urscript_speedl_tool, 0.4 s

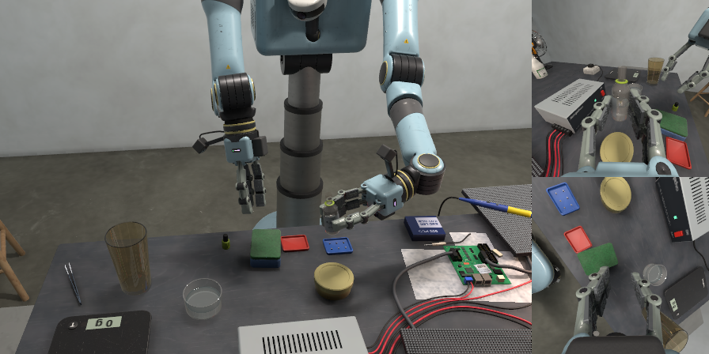R -31 552 761, 13 93 -34, -30 -29 -91, 36. L 120 529 683, -87 15 -47, -46 8 88, 26. Camera 696, 0 54 84, 100 0 0

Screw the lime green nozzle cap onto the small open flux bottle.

speedl(in_tool([-0.151, -0.075, 0.085, 0.57, -0.27, -0.72]), a=5) # right
rq_move(167) # right
speedl(in_tool([0.000, 0.000, 0.000, 0.00, 0.00, 0.00]), a=5) # left
rq_move(255) # left
